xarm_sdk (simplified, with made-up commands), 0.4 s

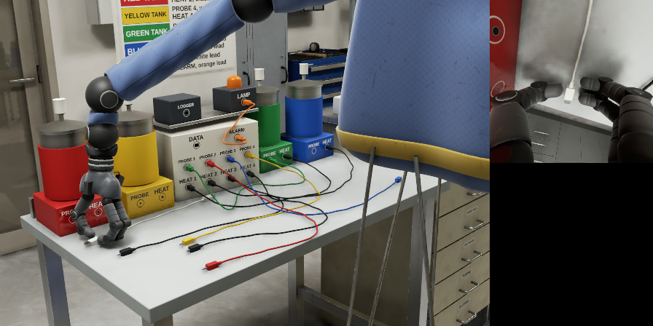R 845 143 6, 0 17 -99, -98 -19 -3, 25, tips 0 -25 158, 15 23 160, -15 23 160. Base. Camera -270 896 575, 62 -73 -28, -77 -64 -3
arm.set_servo_cartesian([845.2, 143.5, 6.1, -178.4, 9.8, -78.9])
arm.set_gripper_position(142)
arm.move_thumb(0.0, -24.8, 158.1)
arm.move_index(15.2, 23.1, 159.9)
arm.move_middle(-15.2, 23.1, 159.8)
base.move(0.0, 0.0, 0.0)

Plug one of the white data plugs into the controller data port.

arm.set_servo_cartesian([844.6, 143.6, 7.4, -178.4, 9.9, -78.4])
arm.move_thumb(0.0, -24.4, 157.9)
arm.move_index(15.2, 22.6, 159.6)
arm.move_middle(-15.2, 22.7, 159.7)
